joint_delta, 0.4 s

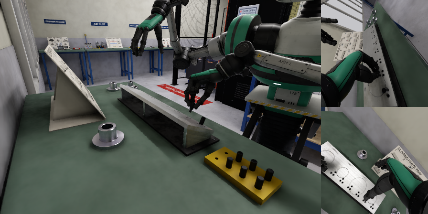R joints 8 66 44 123 77 -105 17, 380 -421 253, -2 1 -100, 100 -1 -2, 96, tips 15 -12 123, 21 106 124, 4 106 125, -13 107 122, -28 104 102. L joints 82 7 -84 109 46 -61 7, 364 -220 90, 42 -9 -90, 4 100 -8, 5, tips 15 -35 124, 24 -54 125, 6 -57 126, -10 -42 58, -21 -41 53. Torso joints 232. Base. Camera 845 76 307, -67 -64 -38, -69 72 1

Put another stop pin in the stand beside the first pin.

R501501500500501500501500t500500500i500500500m500500500r500500500 L495511493505494509499495t499493498i499501500m500506497r500501501l500500500
